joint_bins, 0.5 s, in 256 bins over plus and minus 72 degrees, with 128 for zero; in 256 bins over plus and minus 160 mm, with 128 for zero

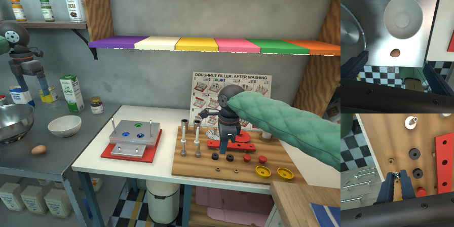R joints 91 56 -90 106 90 -90 -50, 762 -310 107, 0 0 -100, 98 18 0, 15. L joints 95 71 -77 111 -82 106 -139, 674 458 270, 0 0 -100, 0 -100 0, 110. Torso joints 626. Base. Camera 202 -290 551, 83 28 -49, 32 -95 1

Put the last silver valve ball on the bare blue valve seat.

133 111 130 127 132 124 146 22 129 128 128 128 128 128 128 255 127 128 128 128
